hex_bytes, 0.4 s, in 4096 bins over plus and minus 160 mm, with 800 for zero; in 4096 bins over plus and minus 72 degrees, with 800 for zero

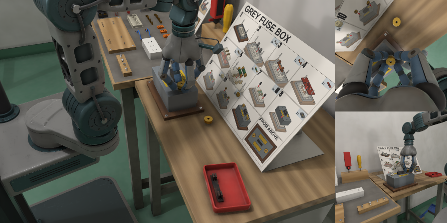R 40 531 742, 0 100 0, -94 0 -35, 29, tips 0 -24 158, 24 0 157, 0 24 157, -24 0 157. Base. Camera 633, 0 65 76, 100 0 0

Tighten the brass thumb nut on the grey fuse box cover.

7F080280B800800A9BF6680083A7DE7A28007CD8007A27CD8548007D0800800800
